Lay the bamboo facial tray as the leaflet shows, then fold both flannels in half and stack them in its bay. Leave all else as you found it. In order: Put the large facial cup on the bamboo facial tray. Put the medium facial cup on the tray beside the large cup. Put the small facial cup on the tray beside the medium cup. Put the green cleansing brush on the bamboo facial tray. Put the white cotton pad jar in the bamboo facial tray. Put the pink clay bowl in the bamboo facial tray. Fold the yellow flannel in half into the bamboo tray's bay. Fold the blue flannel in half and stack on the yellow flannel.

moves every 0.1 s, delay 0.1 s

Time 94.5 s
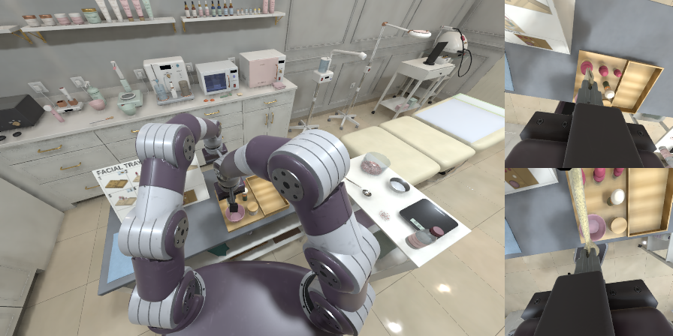C548 R480645337494599512592500540004e520544290 L463645379497600506592500539004e459555315 E500548

B525443498
B522449498
B519457498
B515465499
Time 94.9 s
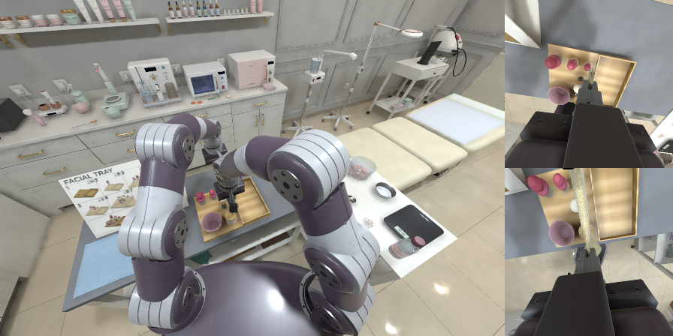C548 R479645337494599512592501540004e519544289 L462645379497600506592501539004e457555314 E500548

B511475499
B506487500
hold
hold
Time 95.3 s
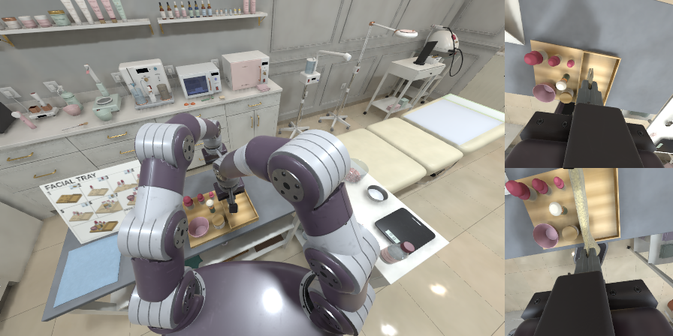C548 R479645336494599512592501540004e518544289 L462645378497600506592501539004e457555314 E500548

hold
hold
hold
hold
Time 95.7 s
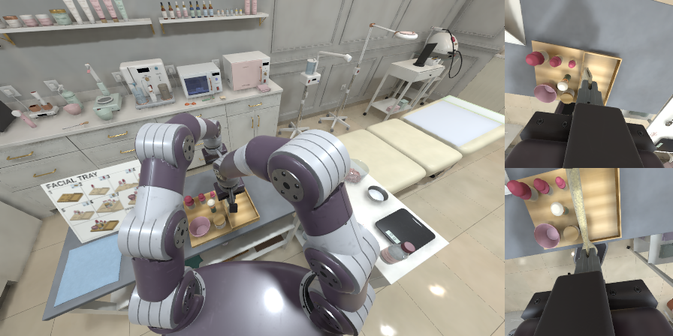C548 R480645337494599513592500540004e521544290 L463645379497600506592500539004e459555315 E500548

hold
R498513498499500499500 L498512498499500500500
R497528498498500499500 L496527497498500499500
R496542499497500499500 L495542498497500498500
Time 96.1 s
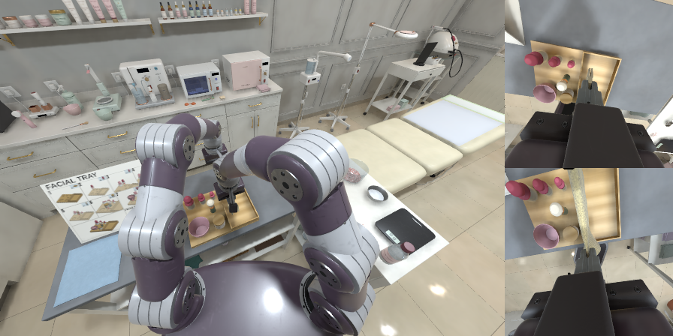C548 R480646337495599512592500540004e519545291 L462647379497600505592501539004e458556316 E500548

R495548499497500499500 L495549499497499498500
R497548499498500499500 L497549499498499499500
R501544499498500500500 L501543499499500500500
R511535503 L510533502500500500500
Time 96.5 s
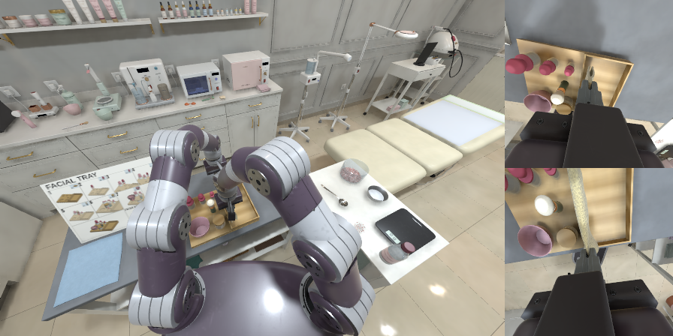C548 R478663337497600508592500540004e510555299 L460663379499600501592500540004e457566323 E500548

R521526507 L520525507
R527521510 L526521510
R528519511 L528520511
R527520510 L526520510
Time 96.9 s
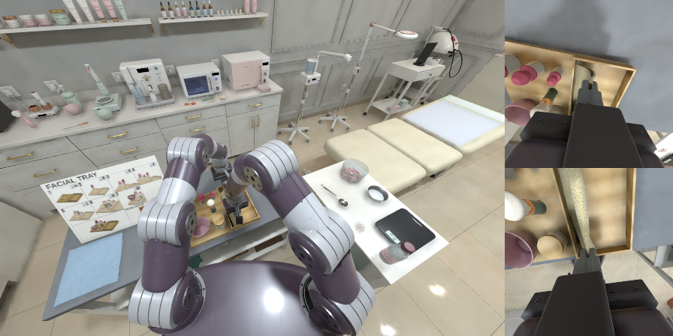C548 R483677339497600506592501540004e510562307 L465677381499600500592501540004e462576329 E500548

R524522509 L524522509
R521524508501500499500 L521523508
R518523507 L518523507
R514520506 L514520505
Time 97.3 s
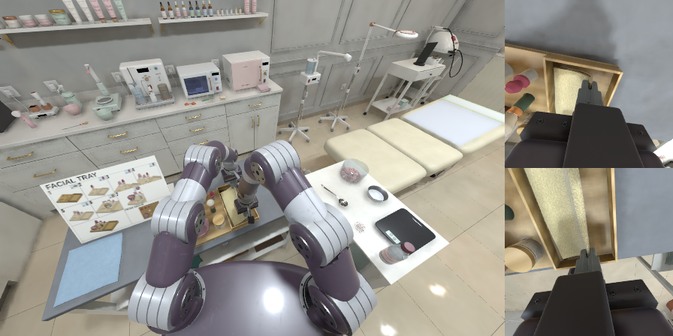C548 R494688344497600506592501540004e513568314 L476688385499600500592501540004e467586333 E500548

R510516503 L511516504
R506509501 L506508502
hold
hold
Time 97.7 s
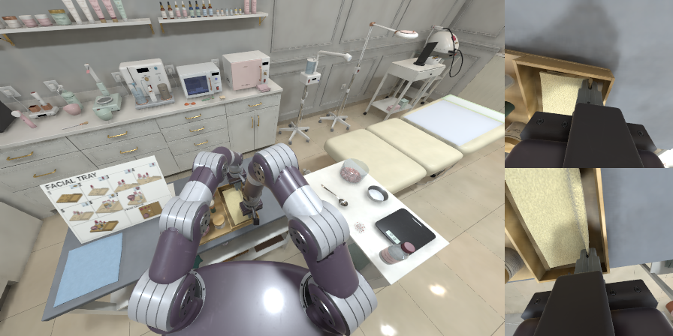C548 R499695345497600506592500540004e514573318 L481695387499600500592501540004e470593335 E500548

hold
R499499499500499500512 L499500499499500499512
R498497499 L499499499
R498487499 L499489498
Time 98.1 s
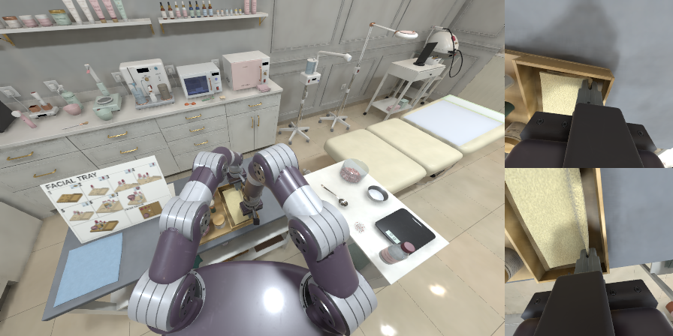C548 R499695346497600507592500540014e514573318 L481695388500600500592500540004e469593335 E500548

R499475499500500500504 L499476498500500500504
R500464498 L499464498
R498458497500500500509 L498457498500500500509
R494453495 L493452496
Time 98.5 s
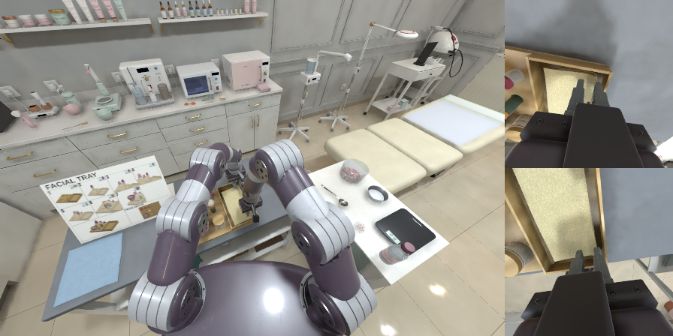C548 R498686345497600507591500540020e516566314 L480687387500600500592500540020e469587333 E500548

R487452491499500500505 L486452492500500500505
R474462482499501500500 L474461483
R462475474500501500504 L464474476499501500504
R456487469 L456486471
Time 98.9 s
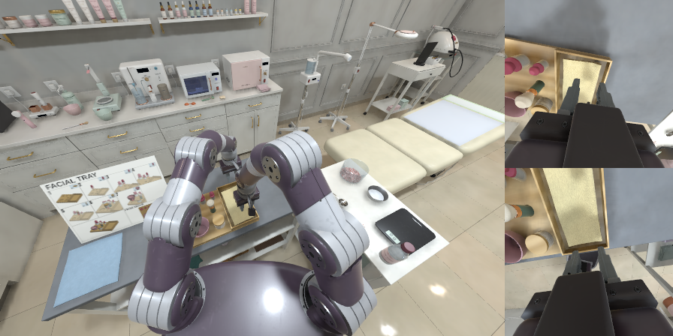C548 R492668342496600507592501540034e517554303 L474668384501600501592499540034e464572327 E500548

R455493469499501500500 L455492471499501500500
R462496474 L463496475
R472498480 L474497481
R485499489 L486498490
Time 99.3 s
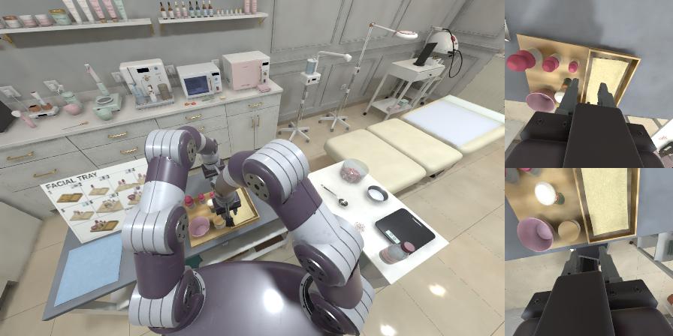C548 R476664331498600507592499539038e510553296 L458665374501600500592499539038e456562321 E500548

hold
L501499499
L501499499500501501500
R501499498
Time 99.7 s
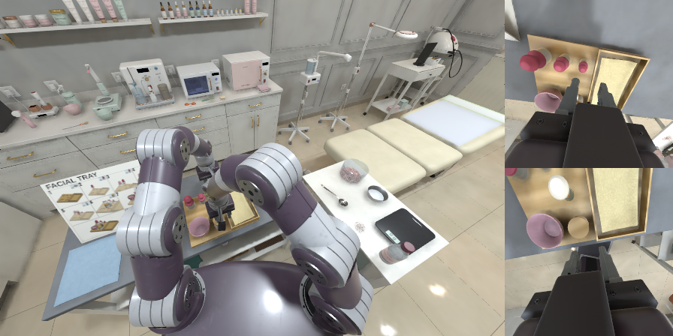C548 R471664328497600506592500539038e508554294 L454664371501600499592499539038e453561319 E500548

hold
hold
hold
B499502500
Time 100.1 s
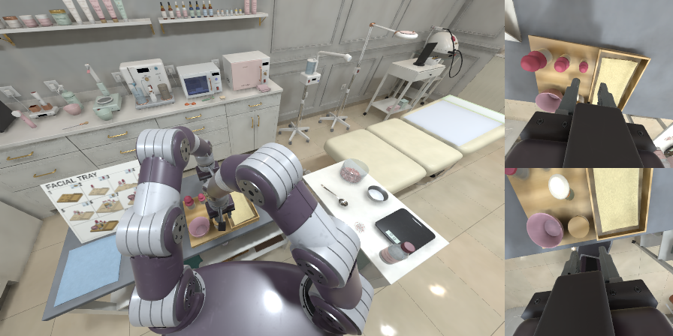C548 R471664328497600506592500539038e508554294 L454664371500600500593500538038e454561319 E500548

B497506500
B494513500
B491521500
B487529500
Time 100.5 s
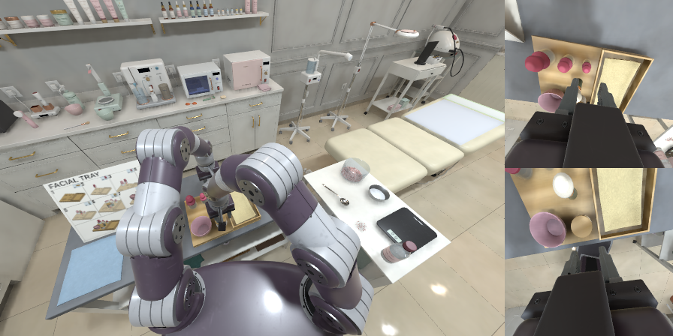C548 R471664328497600506592501539038e507554294 L453664371500600499593500538038e453561319 E500548

B484536500
B482542500
B479548500
B477553499
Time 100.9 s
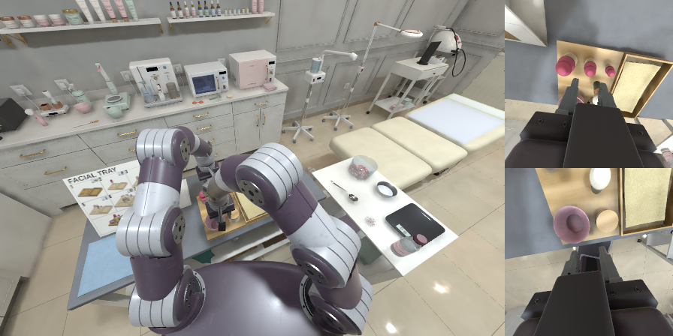C548 R471664328497600506592500539038e510554295 L453664371500600500593500538038e455561320 E500548

B475557499
B473561500
B471564500
B470566500
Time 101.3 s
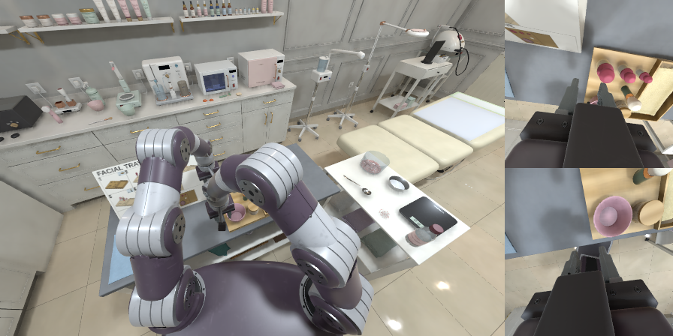C548 R471664328497600506592500539038e511554295 L453664371500600499593500538038e456561320 E500548

B470567500
L501499499 B470568500
B470568500
B471567500
